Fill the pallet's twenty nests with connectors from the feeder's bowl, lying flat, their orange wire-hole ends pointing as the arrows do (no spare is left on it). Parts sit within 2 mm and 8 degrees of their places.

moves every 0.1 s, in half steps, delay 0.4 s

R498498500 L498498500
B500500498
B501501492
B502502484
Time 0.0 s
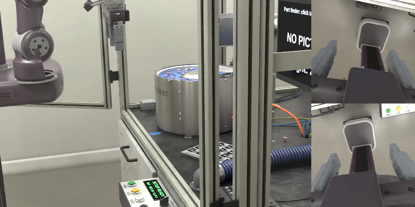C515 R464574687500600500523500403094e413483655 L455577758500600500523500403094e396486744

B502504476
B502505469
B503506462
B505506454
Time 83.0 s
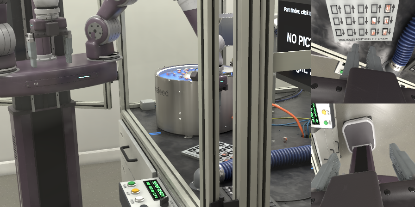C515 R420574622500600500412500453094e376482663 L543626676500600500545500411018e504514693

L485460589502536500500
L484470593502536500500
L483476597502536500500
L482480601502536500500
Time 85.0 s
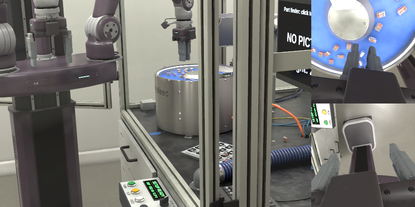C515 R420574623500600500412500453094e376482663 L525605778500600499432499427018e485499745

L498530501
L498514500
hold
hold
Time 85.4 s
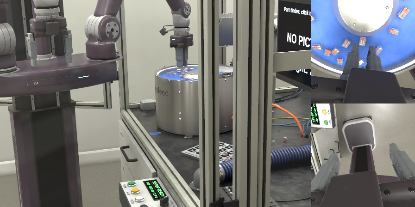C515 R420574623500600500412500453094e376482663 L524614783499600499431499428018e489506752

hold
hold
L499498498
hold
L499498498
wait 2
L499502498
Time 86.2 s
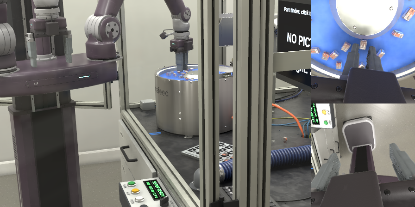C515 R420574623500600500412500453094e376482663 L524616783500600500431500428018e490507752

L498506500
L500508500
L500508500
L500510498
L498508500
L498506500
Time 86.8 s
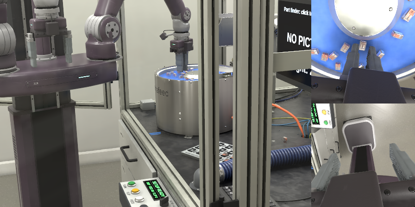C515 R420574623500600500412500453094e376482663 L524617783500600500431500428018e490507753

hold
hold
L500498500500500498491
hold
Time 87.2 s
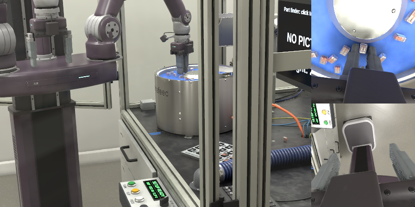C515 R420574623500600500412500453094e376482663 L524619783500600500431500428018e491509753

hold
hold
L499498498
hold
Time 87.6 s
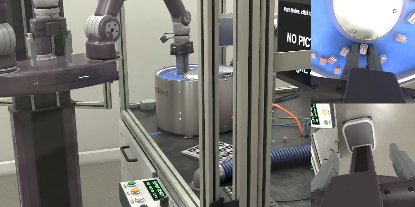C515 R420574623500600500412500453094e376482663 L524620783500600500431500428011e491509753

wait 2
L498488500
L498474500
L498458500
L498446493
L506438475500498502500
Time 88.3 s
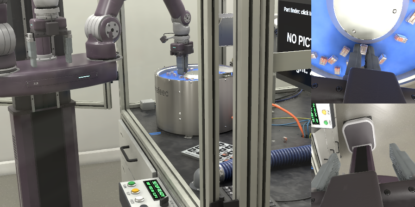C515 R420574623500600500412500453094e376482663 L524619783500600500431500428012e491508753

L514442452500496502500
L522462427500490500500
L526484408500484500500
L530498402498478500500
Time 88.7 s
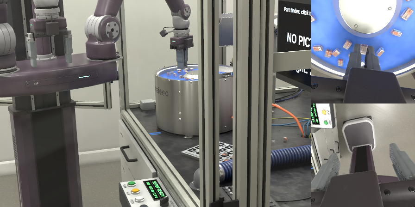C515 R420574623500600500412500453094e376482663 L525608781500600500431500427012e487502749

L530504402498472500500
L527506406498468500500
L526506410498466500500
L526506410498464500500
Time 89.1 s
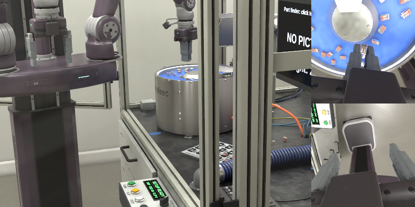C515 R420574623500600500412500453094e376482663 L530603766500600501438501422012e487498738

L526506408498464500500
L528506410498464500500
L528506410498464500500
L526508408498464500500
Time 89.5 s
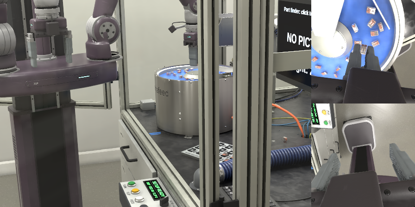C515 R420574623500600500412500453094e376482663 L536605747500600501459501409012e490498729

L528510408498464500500
L526514408498464500500
L524518407499464498500
L524524409499464498500
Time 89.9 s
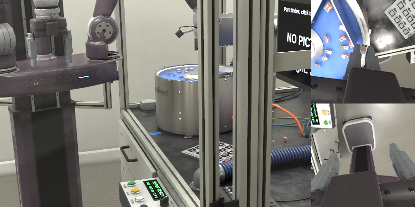C515 R420574623500600500412500453094e376482663 L542606727499600501484501401012e495500720

L523530413498466500500
L522540419498466500500
L520550425499464498500
L519558429499464498500
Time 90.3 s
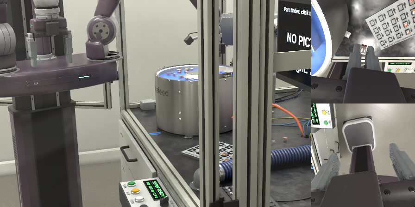C515 R420574622500600500412500453094e376482663 L549611705500600501514501401012e500504711

L518564434498464500500
L516572442498464500500
L512578449499466498500
L508586459499472498500
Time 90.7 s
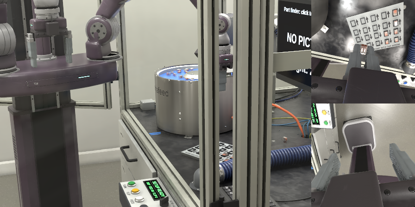C515 R420574622500600500412500453094e376482663 L554621689499600501540501408012e508514701

L506592468499476498500
L501592478499482498500
L500588484499490498500
L498578489
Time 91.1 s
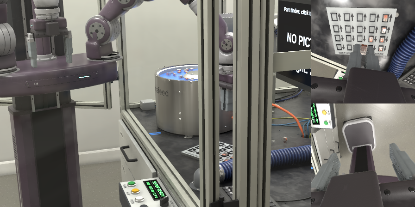C515 R421574622500600500412500453094e376482663 L557635679499600501559502419012e515528693

L499564494499498498500
L499546498
Re500502498 L496532499e509524496
L496516499
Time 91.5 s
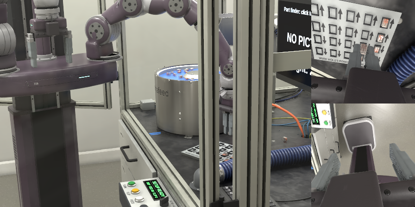C515 R420574622500600500412500453094e376482663 L558657674499600501567501426012e519544689

hold
hold
hold
hold
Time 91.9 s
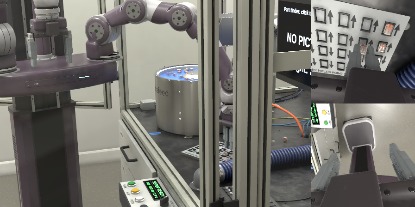C515 R420574622500600500412500453094e376483663 L558665674499600500568501427012e521550688

L498498501
hold
L497496503
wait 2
L498498500
hold
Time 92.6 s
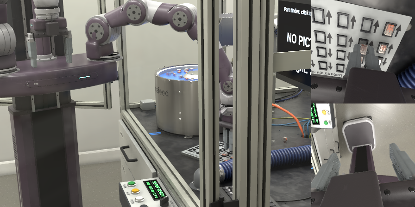C515 R420574622500600500412500453094e376483663 L558665674500600500568500427012e521550689

L498502501
L498506501
L498508501
L498506501
L498504500
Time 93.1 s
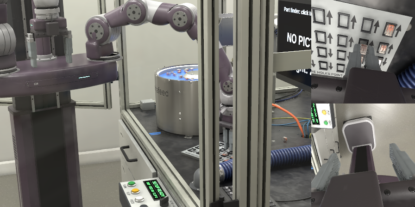C515 R420574622500600500412500453094e376483663 L558665674500600500568500427012e521550689

hold
L498500500
hold
hold
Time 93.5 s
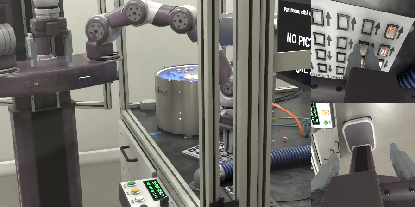C515 R420574622500600500412500453094e376483663 L558667674500600500568500427012e521552689

hold
L496498501
hold
L496498501
hold
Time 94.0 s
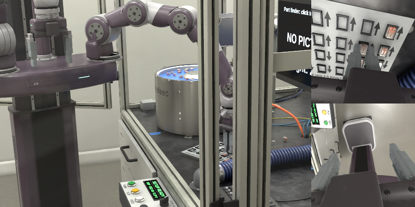C515 R421574622500600500412500453094e376483663 L558667674500600500568500427012e521552688

hold
L496498501500500500506
hold
hold
L500496500
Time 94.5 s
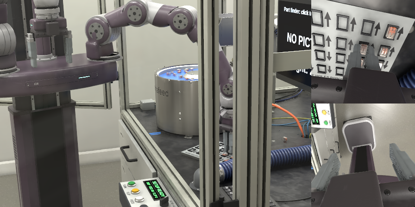C515 R420574622500600500412500453094e376483663 L558667674500600500568500427012e521552688

hold
hold
hold
L498486501
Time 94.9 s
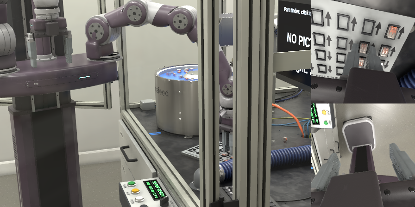C515 R420574622500600500412500453094e376483663 L558667674500600500568500427018e521552688

L498472501
L498454501
L498438501
L497420505500496500500
L495410513500494500500
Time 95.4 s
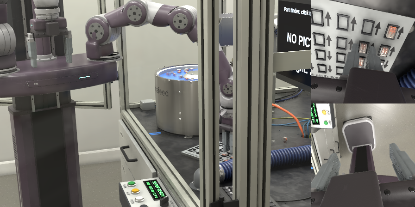C515 R420574622500600500412500453094e376483663 L558664674500600500568500427018e521550689

L495402521500488502500
L493400529500482502500
L489402538500478502500
L482406547501474502500
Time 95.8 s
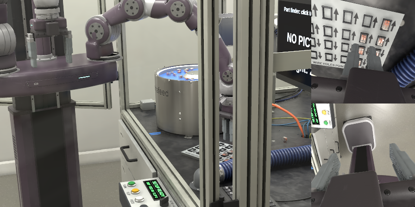C515 R420574622500600500412500453094e376483663 L558651675501600500569500428018e518536691

L481414561502470500500
L479422571502468500500
L477434579501470502500
L477446585501470502500
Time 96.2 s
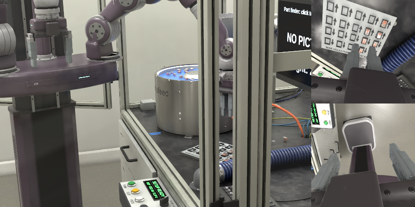C515 R420574622500600500412500453094e376483663 L556628683500600499580499440018e511519697

L476456593500470502500
L474462599500468502500
L474468601502468500500
L471476602502470500500
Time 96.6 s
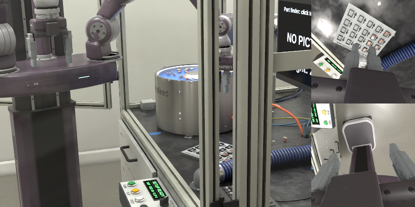C515 R420574622500600500412500453094e376483663 L553615697500600500590499457018e504507708

L471482602502470500500
L471488602501470502500
L469492604501470502500
L470492606502470500500
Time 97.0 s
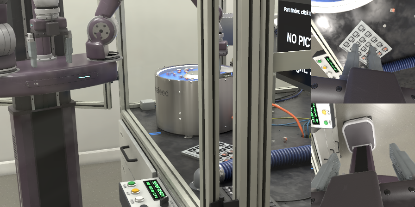C515 R420574623500600500412500453094e376483663 L548608718501600499598499479018e497501719

L472492606504470501500
L473492605504470501500
L473492605502470500500
L472492606502472500500
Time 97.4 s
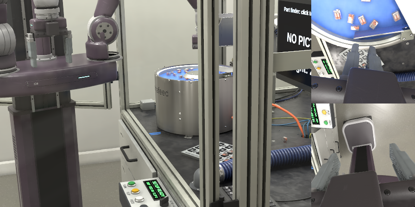C515 R420574623500600500412500453094e376483663 L542606740500600499600500501018e493499729

L472492606502476500500
L473494605502482500500
L473508596502488500500
L474526584502494500500
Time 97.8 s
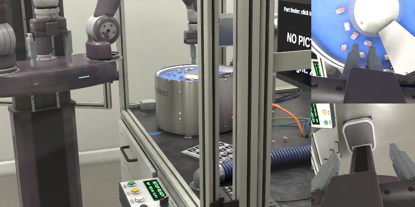C515 R420574623500600500412500453094e376483663 L536604762500600499597500523018e491500740

L480542557
L489550530
L495544511
L498532501
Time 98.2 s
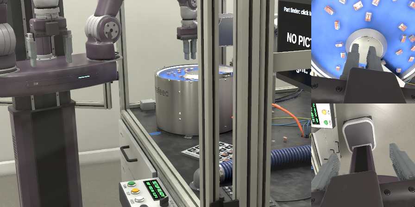C515 R420574623500600500412500453094e376483663 L531605783500600499594500534018e490504751

L499516498
hold
hold
hold
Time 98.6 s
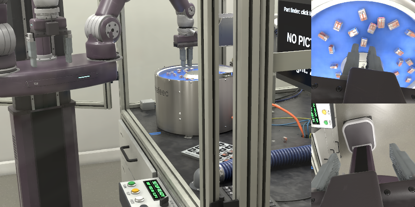C515 R420574623500600500412500453094e376483663 L529615790500600499594501534018e492510756

hold
L499498498500498500500
hold
L499498498
hold
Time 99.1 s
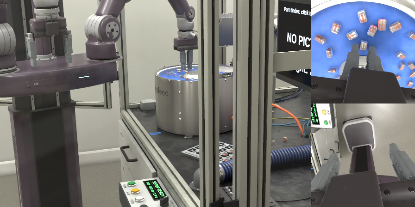C515 R420574623500600500412500453094e376483663 L529616789500600500594500534018e492510756

hold
L499502498
L499506498
L500508500
L500508500
L500510500
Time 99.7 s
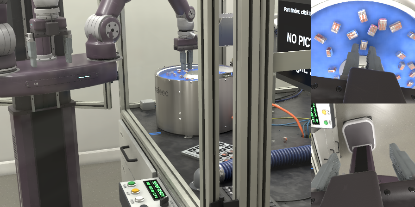C515 R420574623500600500412500453094e376483663 L529616789500600499594500535018e492510756

L498508500
L498504500
L499502498
hold
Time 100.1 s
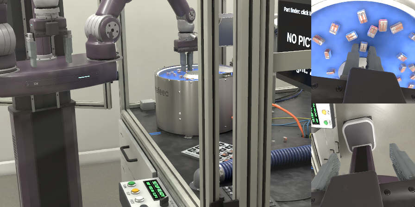C515 R420574623500600500412500453094e376483663 L529619789500600499594500535018e493512757

hold
L498498500500498500491
hold
hold
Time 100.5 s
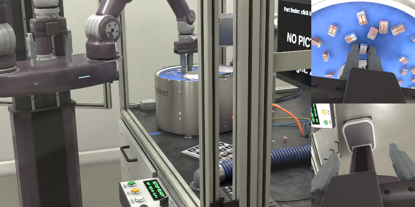C515 R420574623500600500412500453094e376483663 L529620789500600499594500535018e494512757

hold
hold
hold
L499486498
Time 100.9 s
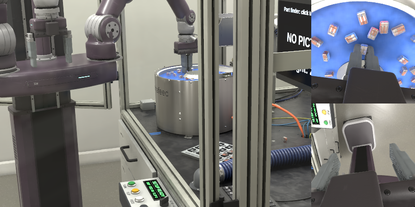C515 R420574623500600500412500453094e376483663 L529620789500600499593500536012e494512757

L499474498
L498458500
L499444494
L504438468500502500500
L508440440500504500500
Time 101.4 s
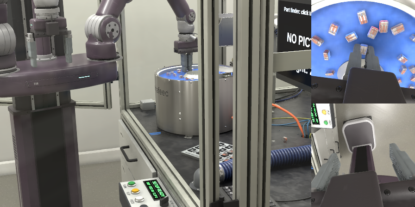C515 R420574623500600500412500453094e376483663 L529617789500600499593500536012e493511756

L511462418500510500500
L511488404500514502500
L510502400498520501500
L512508398498524500500
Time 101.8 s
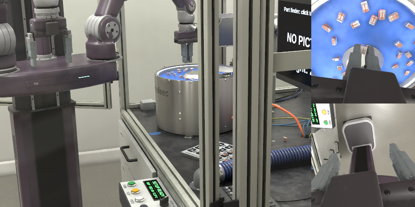C515 R420574623500600500412500453094e376483663 L530605783500600500594500535012e489503749

L515508395498528500500
L514508392498530500500
L513506394498532500500
L510506398498532500500
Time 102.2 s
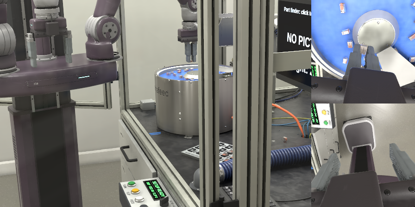C515 R420574623500600500412500453094e376483663 L533604762500600501598500521012e489499738

L510508398498532500500
L511508394498532500500
L511508394498530500500
L511510394498530500500
